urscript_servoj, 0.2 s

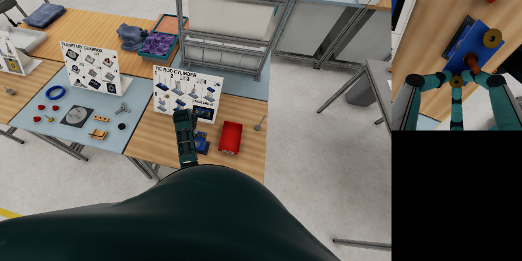R joints -22 14 91 -13 -67 -161, 504 141 959, 0 0 -100, -100 -5 0, 18, tips 0 -18 151, 15 9 151, -15 8 151. Torso joints 842. Base. Camera 96 13 1720, 48 11 -87, 21 -98 0
servoj([-0.3762, 0.2488, 1.5882, -0.2282, -1.1780, -2.8026])
rq_move(224)
set_thumb([0.000, -0.018, 0.151])
set_index([0.015, 0.009, 0.151])
set_middle([-0.015, 0.008, 0.151])
set_torso([0.842])
set_base([0.000, 0.000, 0.0000])

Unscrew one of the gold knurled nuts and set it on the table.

servoj([-0.3693, 0.2454, 1.5993, -0.2105, -1.1703, -2.8228])
rq_move(221)
set_thumb([0.000, 0.010, 0.133])
set_index([-0.019, -0.011, 0.123])
set_middle([0.019, -0.012, 0.122])
set_base([0.000, 0.000, 0.0001])
